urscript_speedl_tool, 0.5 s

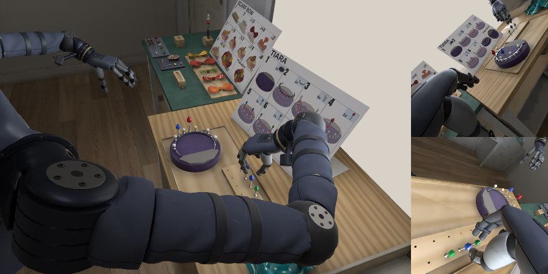R 138 638 590, -1 100 5, -90 -3 44, 21, tips 15 29 124, 24 65 126, 6 65 125, -10 40 66, -21 39 59. L -313 593 951, 34 94 -8, -91 35 22, 96, tips 15 12 123, 21 -106 124, 4 -106 125, -13 -107 122, -28 -104 102. Base. Camera 738, 0 66 75, 100 -1 0

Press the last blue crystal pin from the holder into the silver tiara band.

speedl(in_tool([0.000, 0.000, 0.055, 0.00, 0.00, 0.00]), a=5) # right
rq_move(200) # right
set_thumb([0.000, 0.000, 0.000]) # right
set_index([0.000, 0.000, 0.000]) # right
set_middle([0.000, 0.000, 0.000]) # right
set_ring([0.000, 0.000, 0.000]) # right
set_little([0.000, 0.000, 0.000]) # right
speedl(in_tool([0.000, 0.000, 0.000, 0.00, 0.00, 0.00]), a=5) # left
rq_move(0) # left
set_thumb([0.000, 0.000, 0.000]) # left
set_index([0.000, 0.000, 0.000]) # left
set_middle([0.000, 0.000, 0.000]) # left
set_ring([0.000, 0.000, 0.000]) # left
set_little([0.000, 0.000, 0.000]) # left
set_base([0.000, 0.000, 0.000])
